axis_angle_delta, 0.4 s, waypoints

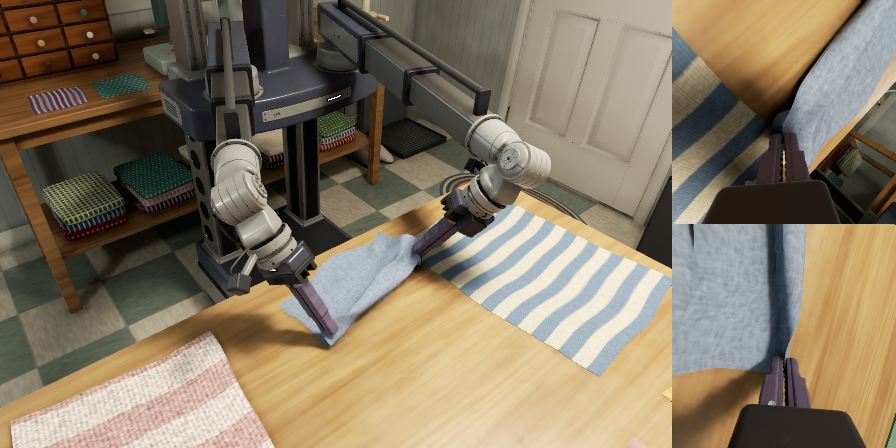R 755 -401 829, 48 27 -83, 82 19 54, 2. L 710 -153 831, -46 -33 -82, -38 -76 52, 2. Camera 1182 -717 1417, -63 49 -60, 61 79 1

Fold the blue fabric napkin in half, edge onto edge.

right position: 0.5 0.1 0.0; rotation: 0.32 -0.93 -0.19 0.3; gripper: 0.0
left position: 0.5 0.1 0.0; rotation: 0.53 -0.85 0.00 0.3; gripper: 0.5
